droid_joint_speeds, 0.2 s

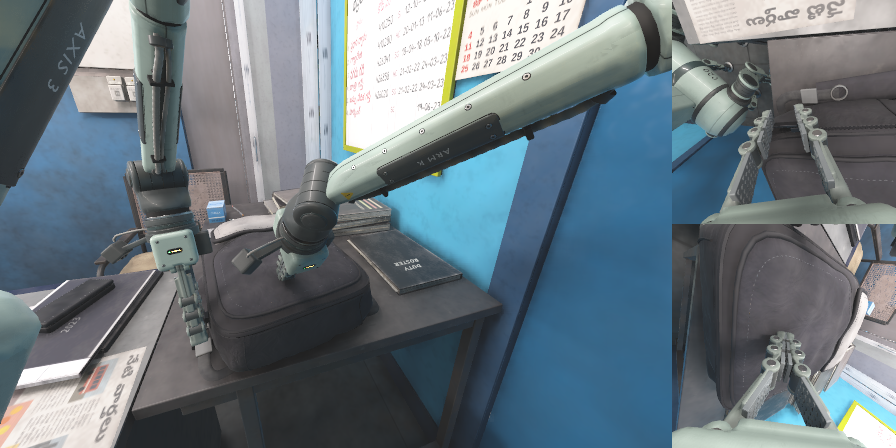R joints 131 -11 -115 95 -86 30 -31, 469 304 903, 37 54 -76, 43 62 65, 0. L joints 147 -4 131 121 35 60 76, 339 388 850, -13 -21 -97, 55 80 -25, 33. Torso joints 264. Camera 150 40 1162, 83 41 -38, 44 -90 0

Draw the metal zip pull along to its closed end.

[0.00, 0.00, 0.00, 0.00, 0.01, 0.00, -0.01, 1.00, -0.23, 0.37, -0.07, -0.63, -0.14, 0.18, 0.11, 1.00, -0.002]
